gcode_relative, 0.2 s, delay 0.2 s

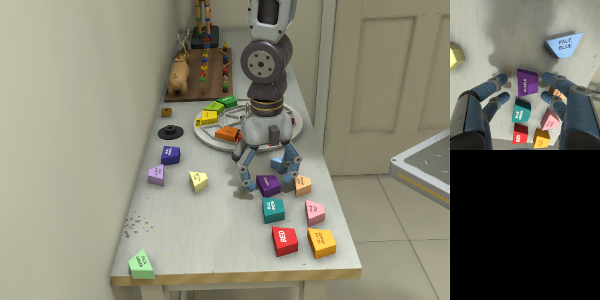R 565 239 36, 0 0 -100, -36 -93 0, 57, tips 18 -36 147, 18 36 146, -18 36 146, -18 -36 146. Base. Camera 14 685 550, 71 -45 -54, -56 -83 -5

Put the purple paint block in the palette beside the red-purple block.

G91 G1 X0.1 Y0.2 Z-4.2 A0.0 B0.0 C0.0 S56.3
